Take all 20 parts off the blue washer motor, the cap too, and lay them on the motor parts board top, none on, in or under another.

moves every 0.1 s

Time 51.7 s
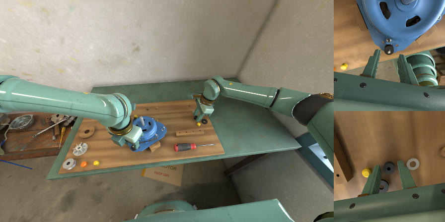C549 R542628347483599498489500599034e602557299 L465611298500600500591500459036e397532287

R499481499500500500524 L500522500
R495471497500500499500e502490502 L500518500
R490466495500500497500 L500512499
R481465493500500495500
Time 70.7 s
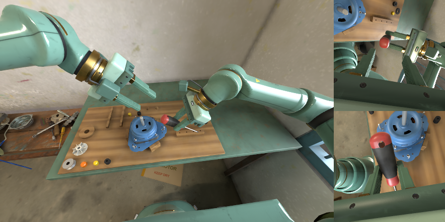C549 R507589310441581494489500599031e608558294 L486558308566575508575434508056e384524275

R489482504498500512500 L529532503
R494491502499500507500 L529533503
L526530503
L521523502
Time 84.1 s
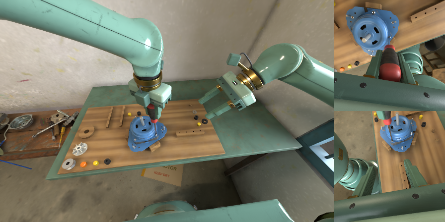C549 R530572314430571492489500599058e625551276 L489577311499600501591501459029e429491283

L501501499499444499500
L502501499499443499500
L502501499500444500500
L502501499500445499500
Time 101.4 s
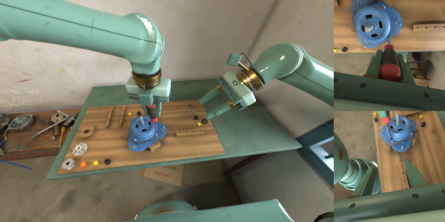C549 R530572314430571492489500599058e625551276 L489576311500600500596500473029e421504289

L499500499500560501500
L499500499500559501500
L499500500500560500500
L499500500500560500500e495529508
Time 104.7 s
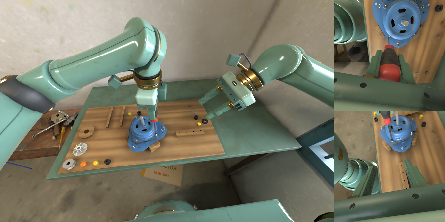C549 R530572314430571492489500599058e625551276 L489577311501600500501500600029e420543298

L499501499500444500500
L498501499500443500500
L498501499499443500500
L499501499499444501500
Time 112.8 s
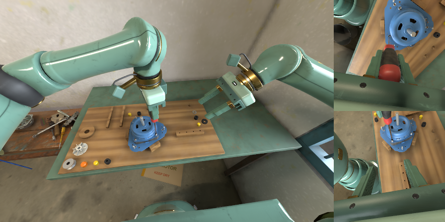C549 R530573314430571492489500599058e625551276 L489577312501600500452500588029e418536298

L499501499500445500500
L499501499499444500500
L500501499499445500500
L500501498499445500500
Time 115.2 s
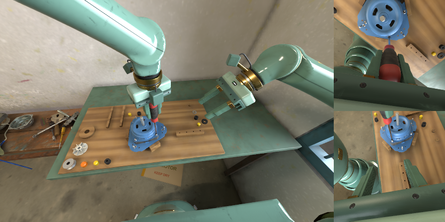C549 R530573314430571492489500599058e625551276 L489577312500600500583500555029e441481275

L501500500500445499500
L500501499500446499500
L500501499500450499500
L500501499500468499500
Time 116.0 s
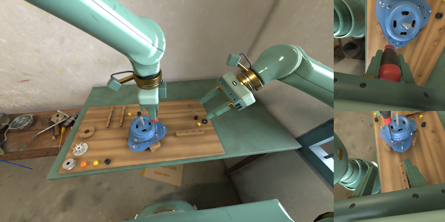C549 R530573314430571492489500599058e625551276 L488577312500600500498500600029e443480273

L501489499499517500500e481506508
L503491501499533500500e467520521
L503497504500546500500e469528525
L505500508500551500500e476533526
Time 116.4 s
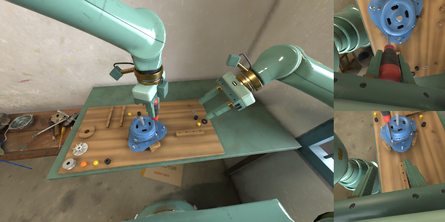C549 R530573314430571492489500599058e626551276 L490574312500600500541500591029e433486280

L507499510500552500500e483534525
L508499514500553500500
L506500517500553500500
L503500520500552500500
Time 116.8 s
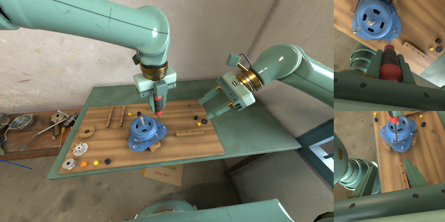C549 R530573314430571492489500599058e625551276 L493574318500600499594500535029e428501290

L499500522500553500500
L494500522501553500500
L490500520501553500500
L486500517500553500500
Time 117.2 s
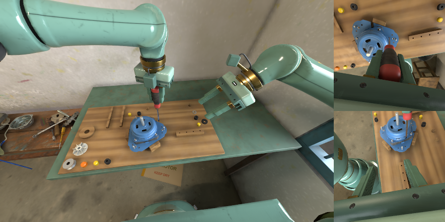C549 R530573314430571492489500599058e625551276 L491574328500600500591500458029e426513295

L484501514500553501500
L485502510500553501500
L487503506500553500500
L489503503500554500500
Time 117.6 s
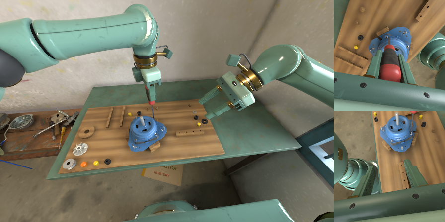C549 R530573314430571492489500599058e625551276 L484575333500600499534499406029e421523297

L493502501501550500500
L496501500501531501500
L499500500500512501500
hold
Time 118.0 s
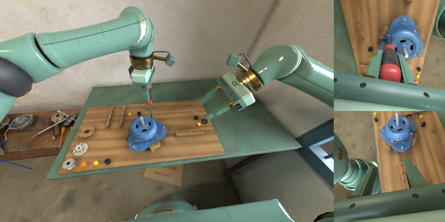C549 R530573314430571492489500599058e625551276 L482576333500600500486500401029e419529297

hold
L500500499
L501503500
L501506501
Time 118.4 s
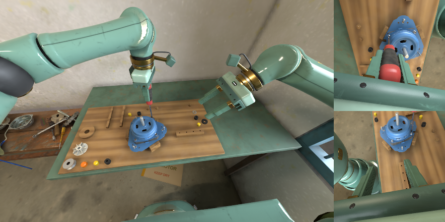C549 R530573314430571492489500599058e625551276 L482576333500600500486500401029e420529297

L501508501
L500508500500499500500
L500506500500493500500
L500504500500485499500
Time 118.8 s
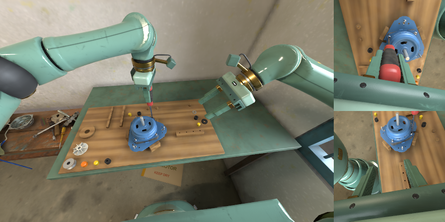C549 R530573315430571492489500599058e625551277 L483578334499600500488500401029e420530298

L500502501500472499500
L500502500500460499500
L501501500501454500500
L501501500501454500500
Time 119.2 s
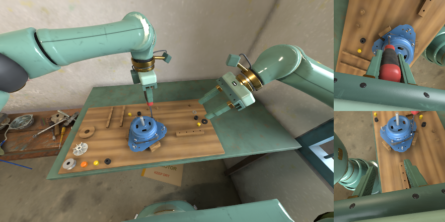C549 R530573314430571492489500599058e625551276 L483578334500600500541500409029e420524297

L500501500500454499500
L500501500500454499500
L500501500500454500500
L501501500500457500500
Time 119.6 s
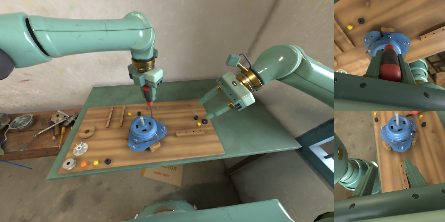C549 R530573314430571492489500599058e625551276 L483578334500600500589500454029e422517295

L501501500501473500500
hold
L500501500500498499500
hold
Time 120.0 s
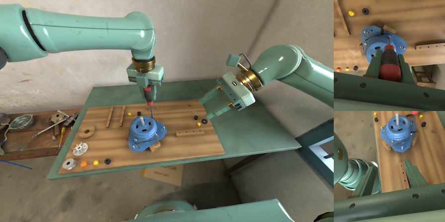C549 R530573314430571492489500599058e625551276 L483578334499600500597501477029e422515295

hold
L500497500500507500500
L500494500500517500500
L500495499500534500500
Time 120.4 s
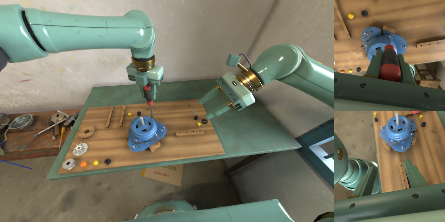C549 R530573314430571492489500599058e625551276 L483577334499600499594500466029e422515295

L500498498500549500500
L500499499500556500500
L500499499500557500500
L500500499500557500500
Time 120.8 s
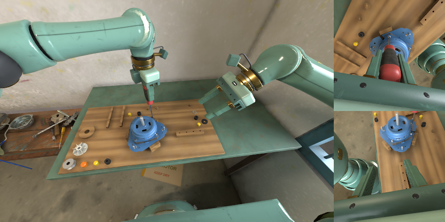C549 R530573314430571492489500599058e625551276 L483577334500600500543500410029e420523296

L500500499500557500500
L500500499500557501500
L500500499500557501500
L500500499500558500500
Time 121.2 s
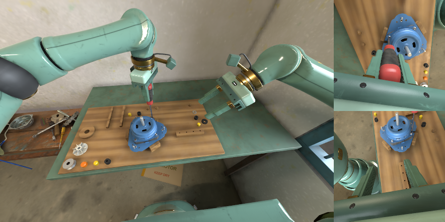C549 R530573314430571492489500599058e625551276 L483577334500600500460500408029e420532298

L500500499500558500500
L500500499500557500500e505523502
L500500500500557501500
L500500500500557501500
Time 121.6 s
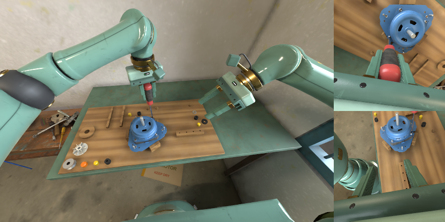C549 R530573314430571492489500599058e625551276 L483577334500600500408500460029e422541299

L500499500500557500500e503510500
L500499499500558500500e501504500
L500499499500558500500e500500500
L501500499500557500500e499499500
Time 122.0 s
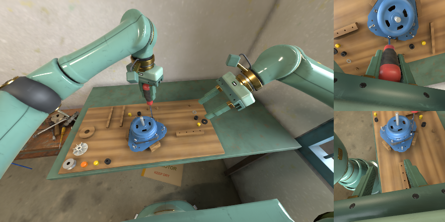C549 R530573314430571492489500599058e625551276 L483577334500600500415500553029e423544299

L500499500500557500500e501499501
L500499500500557500500e500501500
L500499500500558500500
L501500499500558501500
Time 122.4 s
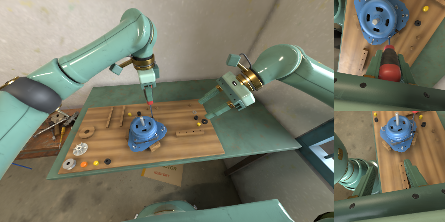C549 R530573314430571492489500599058e625551276 L483577334501600500484500599029e423545299

L501500499500553501500
L500500499500534501500
L500500499500512500500
L500499499500502500500
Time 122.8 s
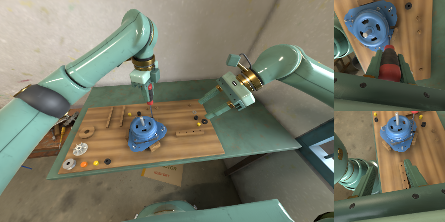C549 R530573314430571492489500599058e625551276 L483577334500600500535500594029e425549299

hold
L500499500
L500499500500500500500
hold
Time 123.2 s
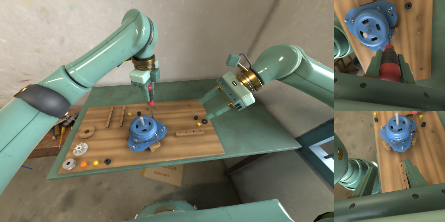C549 R530573314430571492489500599058e625551276 L483577334500600500535500594029e426549299

L499501499
L498502499
L498505499
L499507499500499501500
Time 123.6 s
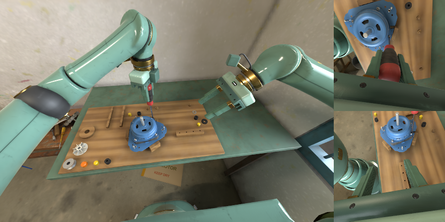C549 R530573315430571492489500599058e625551276 L483577334501600501535499594029e425550299

L499506500499493501500
L499504500499484501500
L499502500499468500500
L499502499500452500500
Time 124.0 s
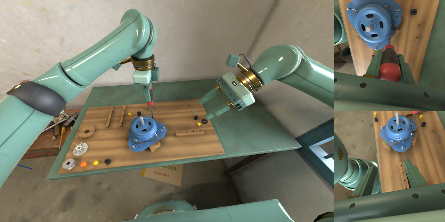C549 R530573314430571492489500599058e625551276 L483577334501600500501500600029e424547299

L499502499500444500500
L500501499500443500500
L500501499500443500500
L500501499500443500500
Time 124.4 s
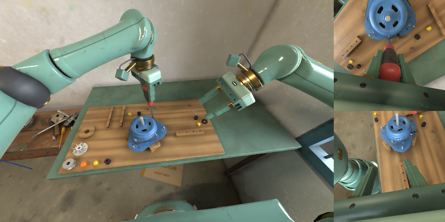C549 R530573314430571492489500599058e625551276 L483577333501600500426500567029e421538298

L500501500500444500500
L500501500500444500500
L500501500500443500500
L500501500500443500500
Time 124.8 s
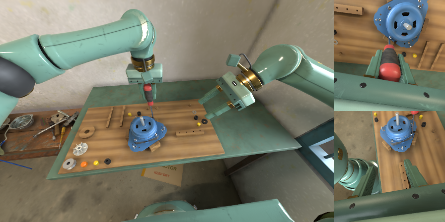C549 R530573314430571492489500599058e625551276 L483577333501600500401501490029e420529298

L499501501500444501500
L499501501500444501500
L499501501500444501500
L498500501500444501500
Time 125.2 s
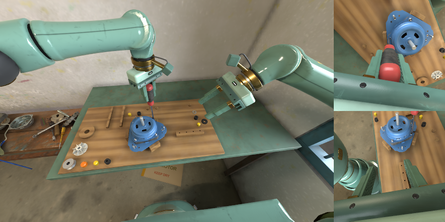C549 R530573314430571492489500599058e625551276 L484577334502600499441501419029e420521296

L498500501500444502500
L498500500500444502500
L498500500501444502500
L499499500501444501500
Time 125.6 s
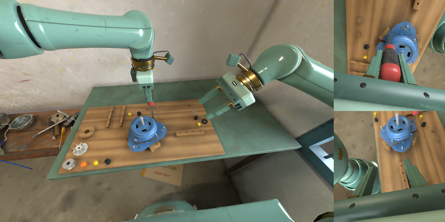C549 R530573314430571492489500599058e625551276 L483578334501600500510500401029e422513294

L499500500500444501500
L499501500500444501500
L499502499499444501500
L499502498499444500500
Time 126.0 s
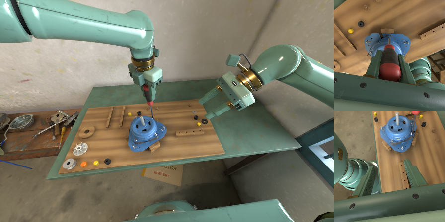C549 R530573314430571492489500599058e625551276 L483578334500600501581500441029e426505292

L499502498499445500500
L500502498499444500500
L500501498499444500500
L501501497499444500500
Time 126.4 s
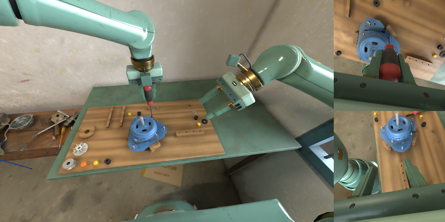C549 R530573314430571492489500599058e625551276 L482578334500600501595500531029e431498288

L501501497499444499500
L501502498499444499500
L501501498499444499500
L501501498499448499500
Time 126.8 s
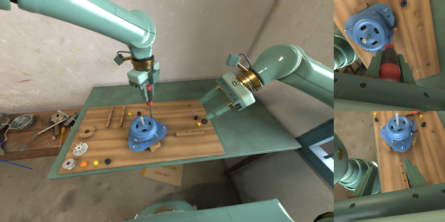C549 R530573314430571492489500599058e625551276 L482578334499600500542500591029e438492285

L501501498500467499500
L501501498500488499500
hold
hold
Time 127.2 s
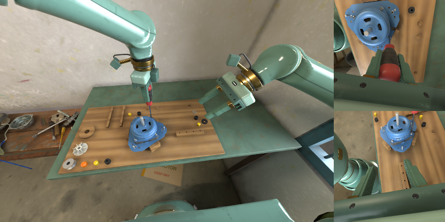C549 R530573314430571492489500599058e625551276 L482578334499600501522500598029e440491284

L501497499499508499500e492505504
L501495499499518499500e483511508
L501496498499536499500e468525515
L500499497499552499500e459543522
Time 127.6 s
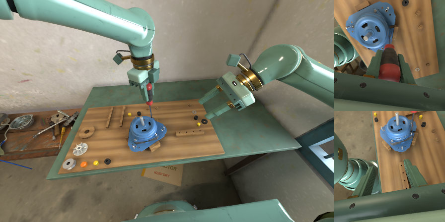C549 R530573314430571492489500599058e625551276 L483576333500600499557500582029e432496287

L498500499500559500500e466544519
L498500500501560500500
L499499499501560500500
L500499498500560501500
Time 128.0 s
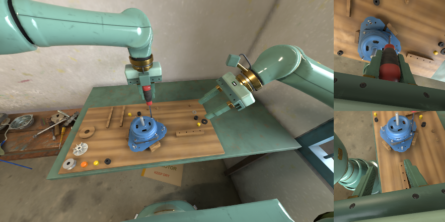C549 R530573315430571492489500599058e625551276 L482576333500600500600500508029e421511293

L499500499500560501500
L499501500500560501500
L498500500499560500500
L499500500499561500500
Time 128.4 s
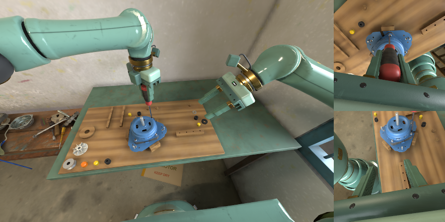C549 R530573315430571492489500599058e625551276 L481577333500600499568499426029e419520296

L499500501500560501500
L500500501501560501500
L501499501500560500500
L500500501500560500500
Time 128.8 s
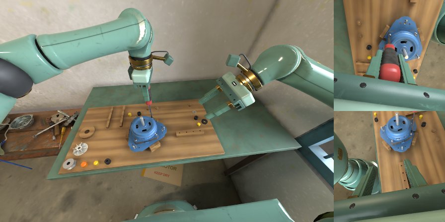C549 R530573315430571492489500599058e625551276 L481577334500600500486500401029e419529297

L500500501500561501500
L501500500500561501500
L502499500500560500500
L502500501500560500500
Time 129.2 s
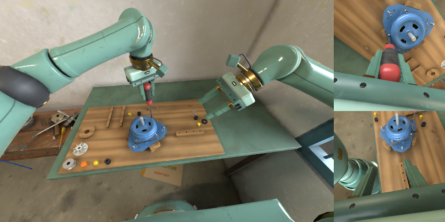C549 R530573315430571492489500599058e625551276 L482577334500600500419500441029e420538298

L502500500500560500500
L502500500500560501500
L502500499500560501500e504507501
L502500499500560500500e502500501
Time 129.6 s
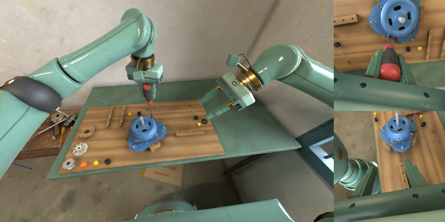C549 R530573314430571492489500599058e625551276 L483577334500600500407500537029e423544299

L502499499500561500500e500499500
L502499498500560500500e500498500
L502499498500560500500e500500500
L501499498499560500500e502503500
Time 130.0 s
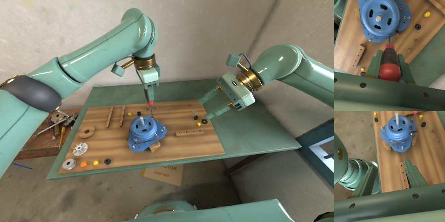C549 R530573314430571492489500599058e625551276 L484576334500600500471500596029e423543299

L501499498499561500500
L500499498500556500500
L500500498500535501500
L500500499500513501500
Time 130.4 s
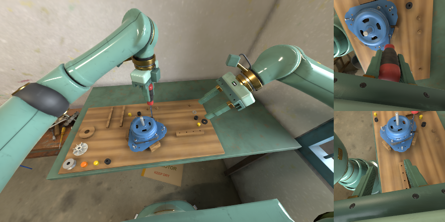C549 R530573314430571492489500599058e625551276 L484577334500600500533500594029e425548299

hold
hold
L500500499500500500500
L500502499
L500505498
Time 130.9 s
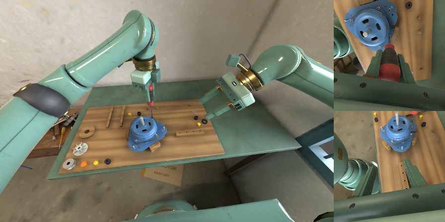C549 R530573314430571492489500599058e625551276 L484577333500600500535500594029e425548299

L500507499
L500507499500496500500
L500505500499490500500
L500503501499476499500
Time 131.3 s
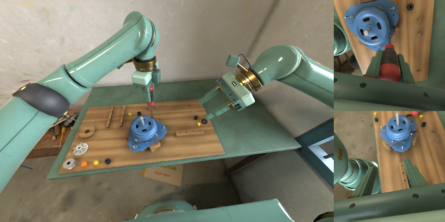C549 R530573315430571492489500599058e625551276 L484578334500600500525500597029e425548299

L500502501499459499500
L500502500500447499500
L499501500500444499500
L499501501500443500500
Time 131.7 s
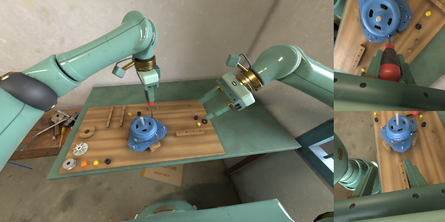C549 R530573315430571492489500599058e625551276 L484578334501600501451500587029e422541299

L499501501499443500500
L499502500499443500500
L498501499500443499500
L498501499500443499500
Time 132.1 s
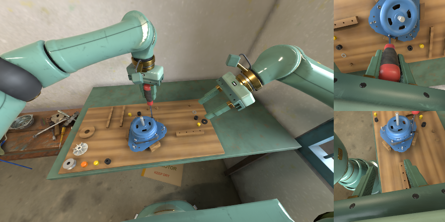C549 R530573315430571492489500599058e625551276 L483578335500600501402500521029e420532298

L499501499499443499500
L500501499499444500500
L500501498499444499500
L499501498499444499500
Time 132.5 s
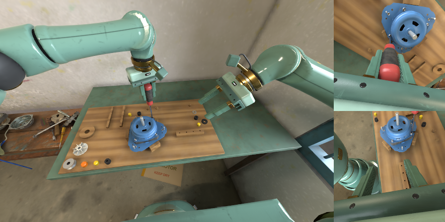C549 R530573315430571492489500599058e625551276 L483578335499600501413500451029e420524297

L500501498499443499500
L500501498499443499500
L500501498500444499500
L501501498500444499500
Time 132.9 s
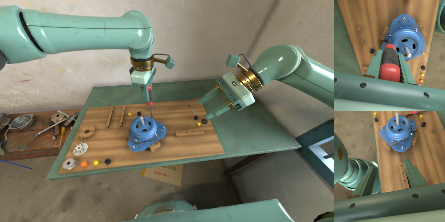C549 R530573315430571492489500599058e625551276 L482578334500600500489500401029e421516295

L501501498500444499500
L501501499500444499500
L501501499500443499500
L501501499500443499500
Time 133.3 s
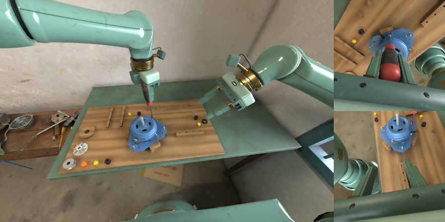C549 R530573315430571492489500599058e625551276 L482578334500600500559500419029e424508293

L501501499500444499500
L502500499500444499500
L502501499500444500500
L502501499500444500500
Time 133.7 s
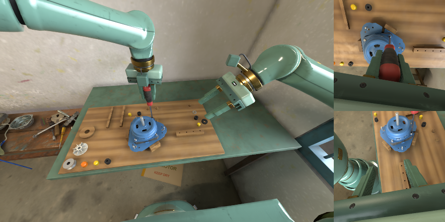C549 R530573315430571492489500599058e625551276 L483578334499600500600501500029e429500290

L502501499500444499500
L502500499500444499500
L502501500500444500500
L502501500500444500500
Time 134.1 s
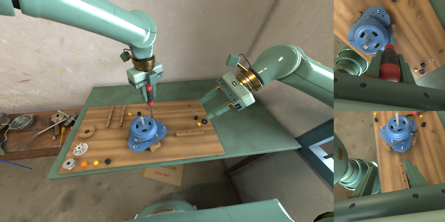C549 R530573315430571492489500599058e625551276 L483578334499600499567501574029e436494286

L501500500501443500500
L500500500501456499500
L500500500500479499500
hold
